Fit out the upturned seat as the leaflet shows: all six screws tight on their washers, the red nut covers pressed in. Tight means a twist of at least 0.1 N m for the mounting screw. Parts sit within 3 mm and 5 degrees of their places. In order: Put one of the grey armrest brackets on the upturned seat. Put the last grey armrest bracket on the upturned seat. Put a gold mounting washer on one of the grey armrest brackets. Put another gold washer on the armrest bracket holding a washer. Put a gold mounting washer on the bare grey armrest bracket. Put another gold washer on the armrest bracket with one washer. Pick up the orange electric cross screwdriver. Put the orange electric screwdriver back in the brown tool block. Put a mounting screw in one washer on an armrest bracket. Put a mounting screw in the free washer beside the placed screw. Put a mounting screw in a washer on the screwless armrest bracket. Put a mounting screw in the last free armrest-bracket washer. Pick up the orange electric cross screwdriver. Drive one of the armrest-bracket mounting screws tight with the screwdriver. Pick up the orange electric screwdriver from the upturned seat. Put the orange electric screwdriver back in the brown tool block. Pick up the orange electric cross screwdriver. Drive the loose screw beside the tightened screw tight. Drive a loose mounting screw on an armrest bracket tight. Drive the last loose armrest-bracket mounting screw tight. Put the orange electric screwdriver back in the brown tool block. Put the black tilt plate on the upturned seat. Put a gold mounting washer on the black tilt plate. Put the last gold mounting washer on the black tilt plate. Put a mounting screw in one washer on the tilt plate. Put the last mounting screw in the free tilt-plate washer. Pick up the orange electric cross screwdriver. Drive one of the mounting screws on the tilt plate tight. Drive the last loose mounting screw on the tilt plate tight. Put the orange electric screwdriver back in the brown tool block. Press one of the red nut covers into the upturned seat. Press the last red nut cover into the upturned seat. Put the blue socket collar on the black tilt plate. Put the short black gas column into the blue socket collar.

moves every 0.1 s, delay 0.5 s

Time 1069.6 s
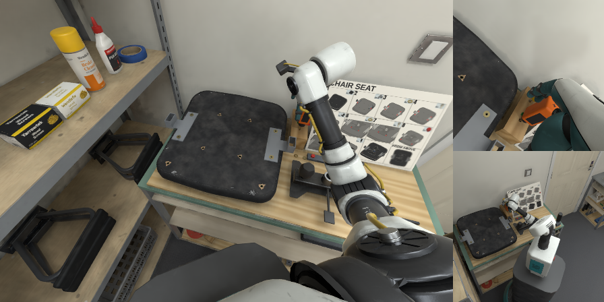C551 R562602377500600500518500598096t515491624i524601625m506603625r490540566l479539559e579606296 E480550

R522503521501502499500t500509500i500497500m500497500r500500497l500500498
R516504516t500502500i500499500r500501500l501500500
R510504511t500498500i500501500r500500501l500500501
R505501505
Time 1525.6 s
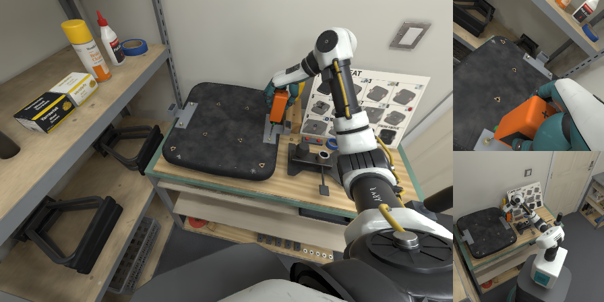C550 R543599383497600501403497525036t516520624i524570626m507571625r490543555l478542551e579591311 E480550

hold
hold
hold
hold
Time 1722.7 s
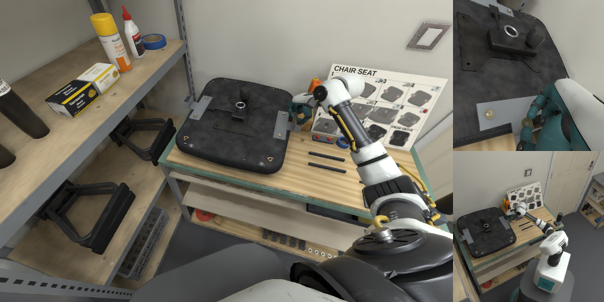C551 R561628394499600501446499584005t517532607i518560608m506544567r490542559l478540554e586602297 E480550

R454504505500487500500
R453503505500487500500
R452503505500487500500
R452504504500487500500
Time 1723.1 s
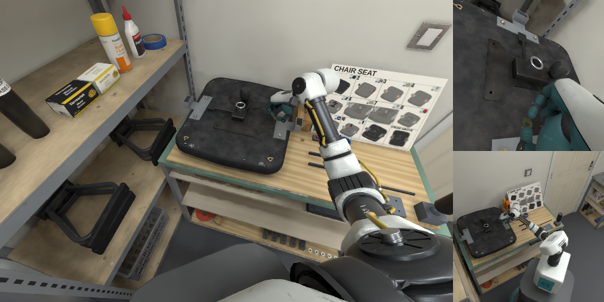C551 R541627395499600500430499571004t517532607i518560608m506544568r490541560l478540554e569608305 E480550

R453505505501487500500
R454506506501488500500
R456509507501489500500
R459513508500491500500
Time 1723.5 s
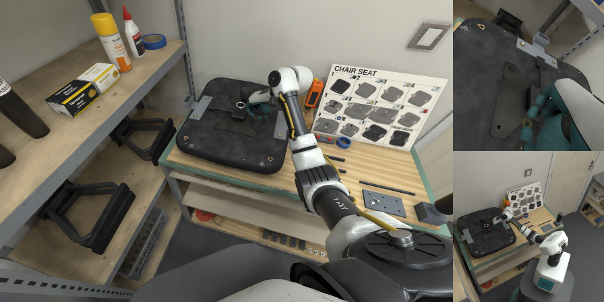C551 R523629397499600500417500556004t517532607i518560608m506544568r490541560l478540554e550610311 E480550

R467518509500494500500
R475520509i501496498r500500501
R484518507r499500500
R490513504501500500500t500503498i501495497m500500499l500501499
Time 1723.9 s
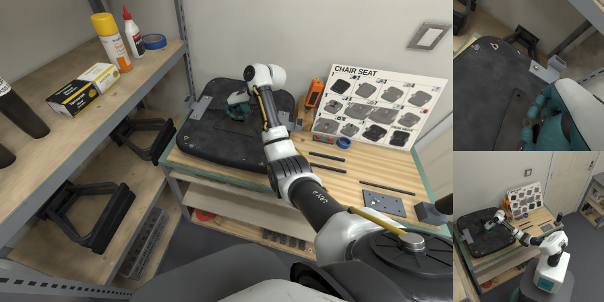C551 R503632400499600500408500540004t517532607i518560608m506544568r490541560l478540554e534606316 E480550

R494506502m500500498r500501498
Rt500502499i501496498
R499498499m500501500r500501500l501500500
Rm500500501r500500501
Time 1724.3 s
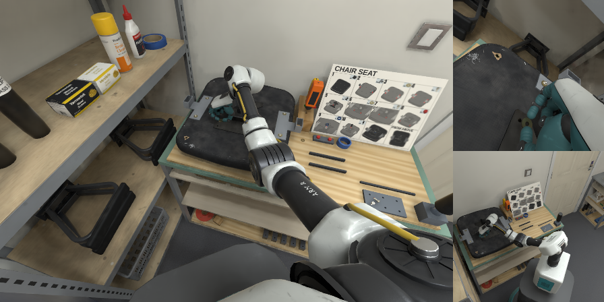C551 R490640404500600499405500531004t517532607i518560608m506544568r490541560l478540554e523598320 E480550

Rl501499501
R500499499m500500501r500499501
R500501499
R500502499
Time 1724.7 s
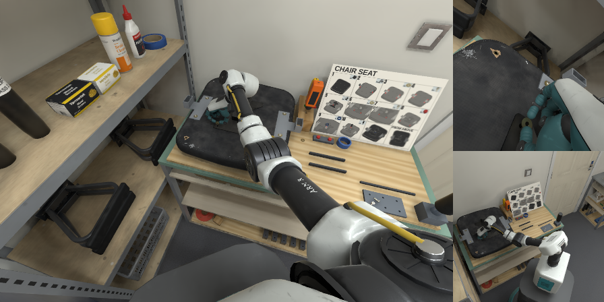C551 R487644405500600499405500531004t517532607i518560608m506544566r490542559l478541553e520596321 E480550

R500502499
R500503499
R499503499
R499503498
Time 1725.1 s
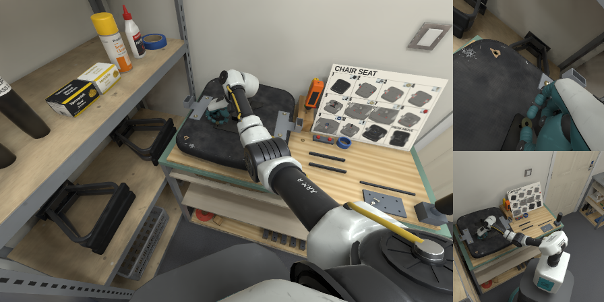C551 R487644405500600500405500531005t517532607i519560608m506544567r490542560l479540554e520596321 E480550

R499502498
R500501498
R499500499
hold
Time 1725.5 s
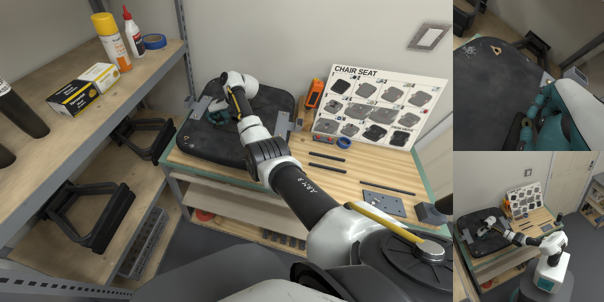C551 R487646406500600500405500531005t517532607i519559608m506544568r490541560l479540554e520596321 E480550

hold
hold
hold
R500499498
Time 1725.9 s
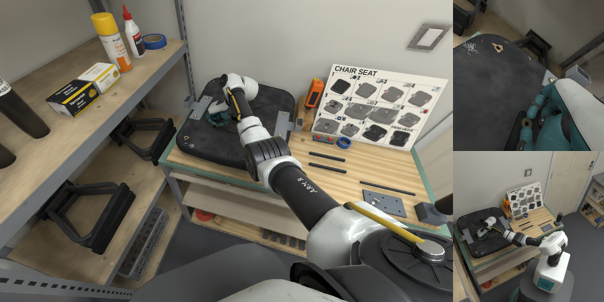C551 R487648406500600500405500531005t517532607i519559608m506544568r490541560l479540554e520596321 E480550

hold
R500499498
hold
R499499498
hold
R499499498
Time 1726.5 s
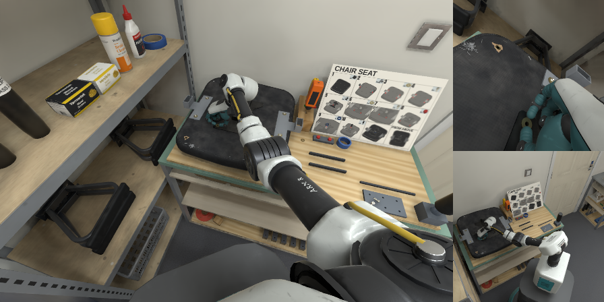C551 R487648406500600500405500531005t517532607i519559608m506544568r490541560l479540554e520595322 E480550

hold
hold
R500499499
hold
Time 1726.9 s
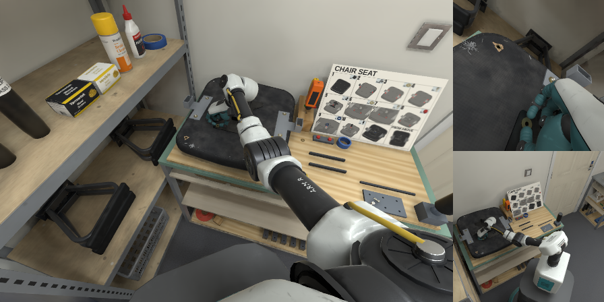C551 R487648406500600500405500531005t517532607i519560608m506544568r490541560l479540554e520595321 E480550

hold
hold
hold
Rt500503498
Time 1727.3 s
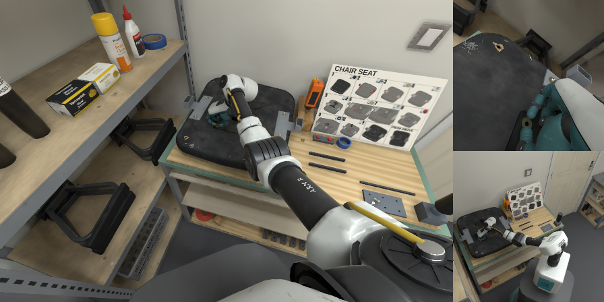C551 R487648406500600500405500531005t517532607i519560608m506544568r490541560l479540554e520595321 E480550

Rm500500499r500500499
Rr500501499l500501499
Rt500504497m500500498r500501498
Rm500500498l500501498
Ri500495498
Rt500503498r500500499
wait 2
R499498498
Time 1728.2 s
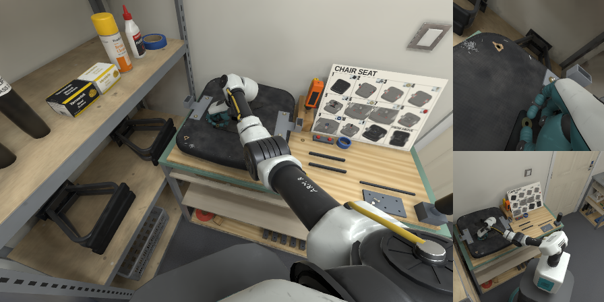C551 R487648406499600500405500531005t518532607i519560608m506544566r490542559l479541554e520595322 E480550

hold
hold
Ri501496498
Rt500502499i501497499m500500501r500500501l500500501
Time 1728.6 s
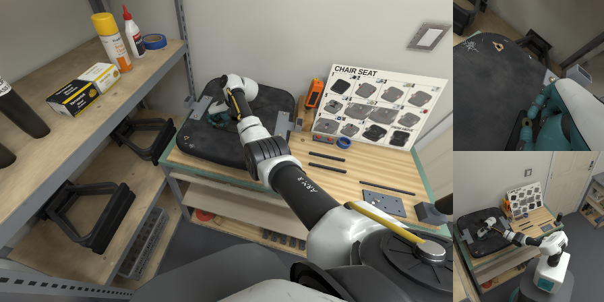C551 R487648406499600500405500531005t518532607i518560608m506544565r490542558l479541552e520595322 E480550

Rm500500502
Rr500500502l500499502
R499498498m500500502
hold
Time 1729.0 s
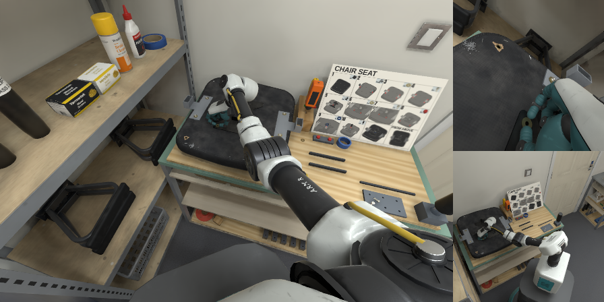C551 R487648406500600500405500531005t518532607i518560608m506544565r490542558l479541552e520595321 E480550

hold
hold
Rt500501499i500498499
Rt500499500i500499500
Rt500498500i500502500
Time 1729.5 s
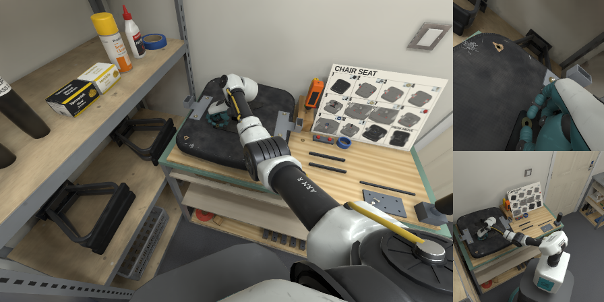C551 R487648406499600500405500531005t518532607i519560608m506544567r490542560l478540554e520595321 E480550

Rt500495502i500505500
Rt499494500i499509500m500500502r500499501l500500501
Rm500499504r500498503l500500502
Rt499496499m500499505r500498503
Rt500499500r500499503l500500502
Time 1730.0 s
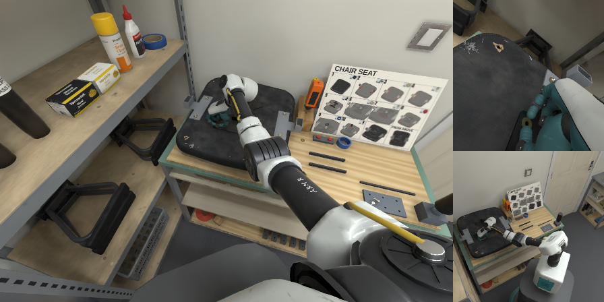C551 R487648406500600500405500531005t518532607i518560608m506544568r490542560l478540554e520596321 E480550

Rm500500502r500500502
Rm500500501r500500502l500500502
Rm500500501r500500502l501499503
hold
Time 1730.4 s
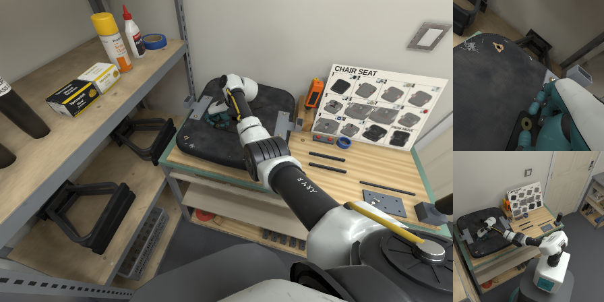C551 R487648406500600500405500531015t517526607i518568608m506544571r490540562l478540556e520596321 E480550

Rt500500499
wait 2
R499495499
R499491499
R499487498
R500485497
R501485498
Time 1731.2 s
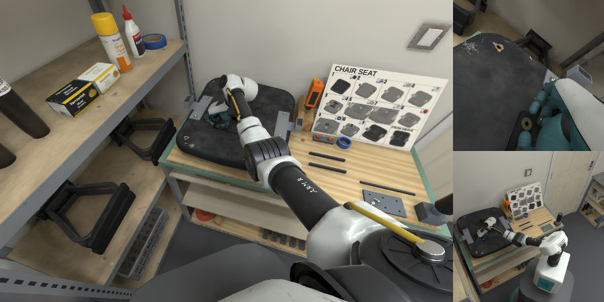C551 R487648406500600500405500531015t517525606i518569608m506543574r490540566l479539560e520596321 E480550

R501485499
R500489499
hold
hold
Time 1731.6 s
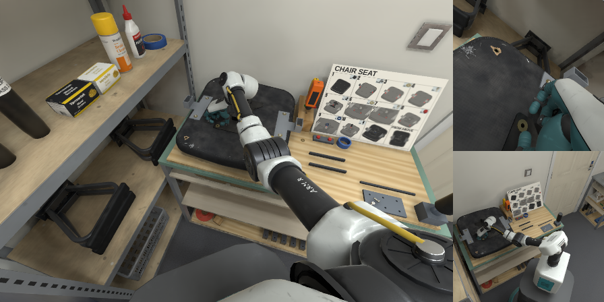C551 R486645406499600500405500531015t517525606i518569608m506543574r490540566l479539560e520596321 E480550

hold
R505494495500501500500
R512488491500502500500
R522483487500504500500
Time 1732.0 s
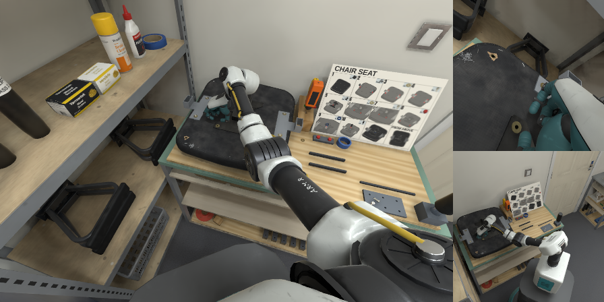C551 R487641406499600500405500531015t517525606i518569608m506543574r490540566l479539560e520596321 E480550

R530480485500506500500
R537483485500509500500
R541488488500512500500
R543491489499513500500
R544492490499514500500
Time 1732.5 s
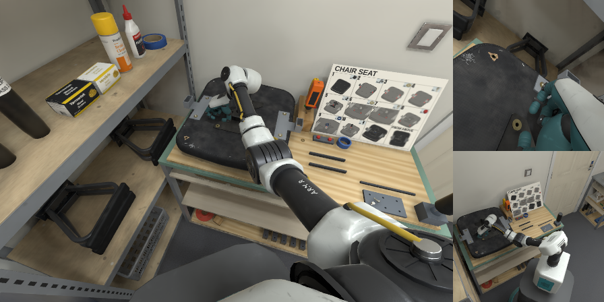C551 R489639404500600500406500533015t517525606i518569608m506543574r490540566l479539560e522598320 E480550

R545493491500514500500
R546493492500514500500
R546493491500514500500
R545493491500514500500
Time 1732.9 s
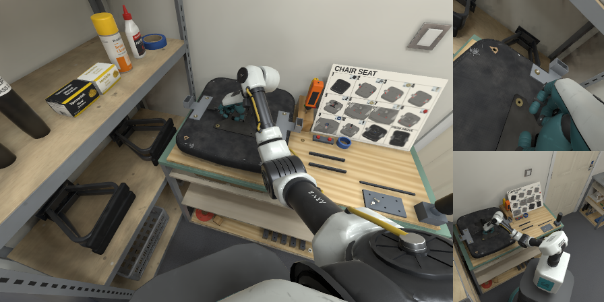C551 R503633399499600501410499544015t517525606i518569608m506543574r490540566l479539560e534608315 E480550

R544493492500514500500
R544493494500515500500
R544495497500516500500
R544496500500516500500
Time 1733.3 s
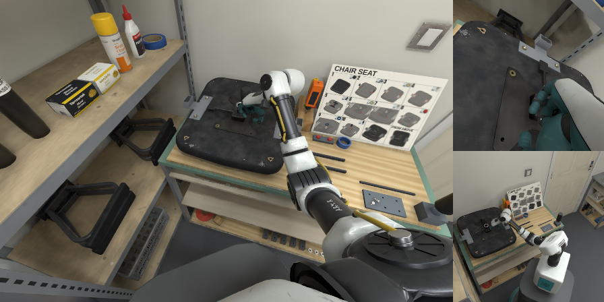C551 R522630396499600500421499561015t517525606i518569608m506543574r490540566l479539560e550612309 E480550

R544497503500517500500
R545499504501517500500
R546500504501517500500
R547500504501517500500
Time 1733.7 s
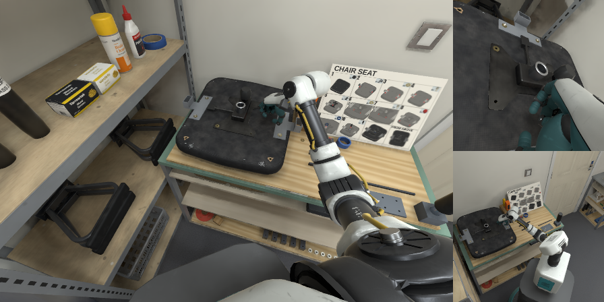C551 R541628393499600500435499576015t517525606i518569608m506543574r490540566l479539560e569610303 E480550

R547501505501517500500
R545503506501517500500
R539512507501516500500
R532523507501514500500
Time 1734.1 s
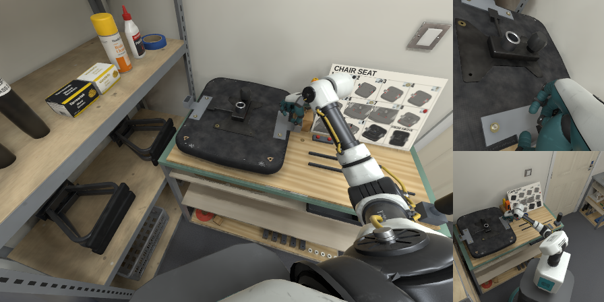C551 R559628394499600501455499589015t517525606i518569608m506543574r490540566l479539560e583604297 E480550

R518534508500510500500
R506541508500506499500
R498544508500503499500
R496543507500502499500
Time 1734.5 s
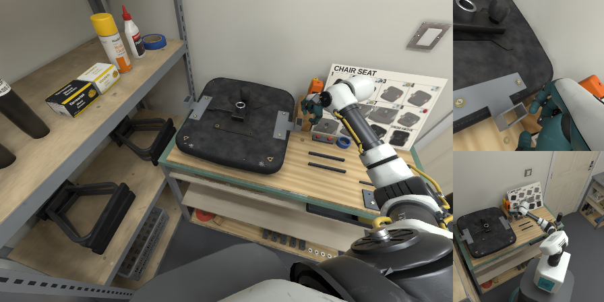C551 R584625394499600502478498597015t517525606i518569608m506543574r490540566l479539560e597594291 E480550

R495539505501502499500
R495534502
R496526500
R497518499500500500500
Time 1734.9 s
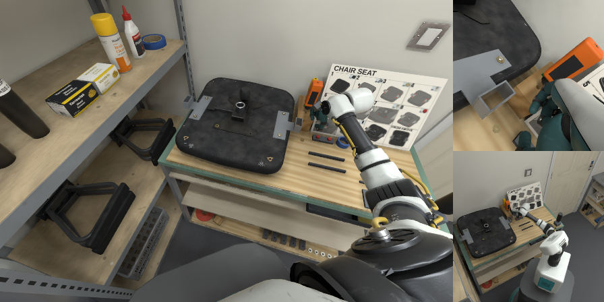C551 R594638398499600502493498600015t517525606i518569608m506543574r490540566l479539560e592598292 E480550

R498509498
hold
hold
hold
